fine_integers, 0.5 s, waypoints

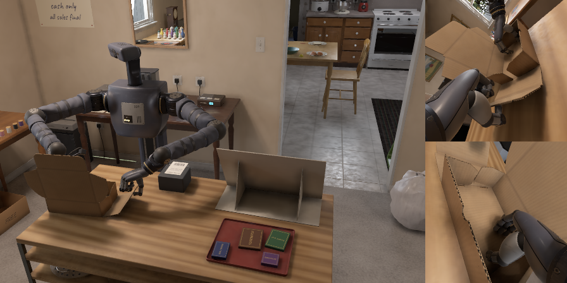R 612 -93 17, 0 0 -100, 75 66 0, 47, tips 14 14 124, 20 76 125, 4 76 125, -13 77 121, -28 80 110. L 622 170 68, 32 -18 -93, -33 90 -28, 7, tips 16 -21 106, 21 -42 64, 7 -44 74, -10 -40 66, -21 -39 60. Base. Camera 1845 807 945, -88 -20 -43, -21 98 -3
61199,-9338,1685,12845,28633,31,4716,1386,1419,12385,2031,7635,12476,370,7635,12455,-1288,7729,12128,-2779,7981,10963,62223,16980,6844,-5408,27820,-3448,694,1625,-2068,10649,2096,-4153,6373,655,-4371,7444,-1002,-4048,6640,-2144,-3894,5974,0,0,0

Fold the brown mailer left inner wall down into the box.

61106,-9585,-621,12843,28671,-16,3207,1552,2226,12376,2065,7359,12486,372,7646,12455,-1286,7734,12125,-2786,7996,10962,62645,11768,10954,-5360,27845,-3534,558,1663,-2085,10603,2098,-4154,6364,657,-4375,7370,-1006,-4061,6648,-2074,-3941,5993,-1,0,-13
